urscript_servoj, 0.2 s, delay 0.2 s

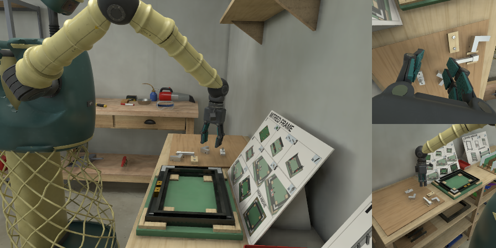R joints 123 17 38 91 -47 -56 -24, 791 -69 962, -7 2 -100, -93 37 7, 56. Torso joints 655. Camera 814 -1078 1294, -13 96 -25, 99 14 3
servoj([2.1460, 0.2887, 0.6577, 1.5941, -0.8190, -0.9830, -0.4184])
rq_move(128)
set_torso([0.655])

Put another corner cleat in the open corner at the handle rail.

servoj([2.1706, 0.1099, 0.6254, 1.6120, -0.7852, -0.8598, -0.0412])
rq_move(110)
